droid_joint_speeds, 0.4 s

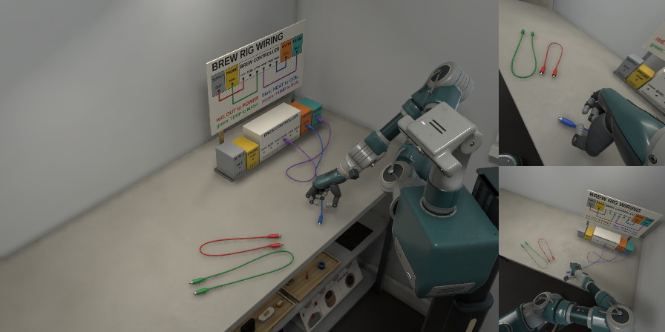R joints 50 141 -101 143 -145 6 -107, 203 -384 43, 10 24 -97, 93 -37 0, 10, tips 18 29 106, 17 65 108, 7 43 74, -10 40 66, -21 39 59. Torso joints 655. Base. Camera 571 789 1161, -9 -78 -62, -99 12 -1

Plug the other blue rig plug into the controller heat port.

[0.07, -0.02, -0.05, 0.01, 0.02, 0.06, -0.05, 0.89, 0.000, 0.000, 0.000, 0.000, 0.000, 0.000, 0.000, 0.000, 0.000, 0.000, 0.000, 0.000, 0.000, 0.000, 0.000, -0.001, 0.000, 0.000, 0.000]
